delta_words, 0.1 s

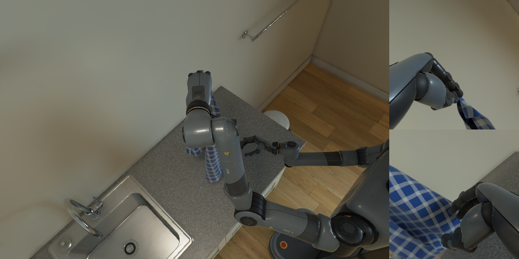R 117 1225 589, -91 15 -39, -40 0 92, 40, tips 17 18 123, 26 74 125, 6 74 125, -15 74 121. L -36 643 543, 0 70 71, 1 71 -70, 0, tips 13 -42 123, 23 -45 123, 6 -50 126, -13 -47 121. Camera 2276, -9 86 50, 99 11 0

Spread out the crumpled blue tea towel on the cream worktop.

R left 16 down 9 ccw 8 close 4t500503500i500497500m500499500r500500500 L right 0 tipaway 0t509467483i499516492m500512493r500500500
